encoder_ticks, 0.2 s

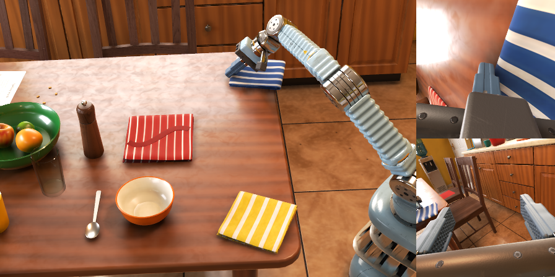R joints 52 -59 4 133 75 61 97, 307 -279 199, 98 18 -7, 18 -98 -8, 94. L joints 3 31 25 72 -73 67 -20, 695 276 22, 57 42 -71, -57 -41 -71, 0. Torso joints 217. Camera -478 1533 1195, 55 -54 -64, -72 -69 -4
2637,1380,2090,3559,2907,2747,3156,94,2077,2405,2328,2870,1212,2809,1819,0,217

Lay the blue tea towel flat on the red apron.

2637,1380,2090,3558,2907,2747,3156,94,2044,2405,2308,2874,1209,2877,1890,0,216
